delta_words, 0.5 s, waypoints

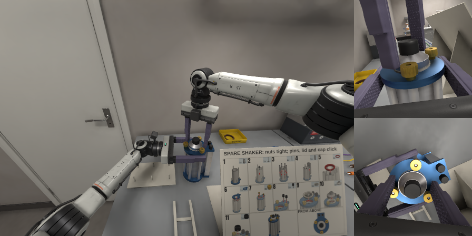R 82 333 399, 0 100 0, 86 0 -51, 70. L 102 373 396, 100 0 0, 0 0 -100, 100. Base. Camera 537, 0 48 88, 100 0 0

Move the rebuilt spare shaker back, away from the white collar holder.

R right 34 up 70 near 21 L tipaway 0 open 14 B500500500
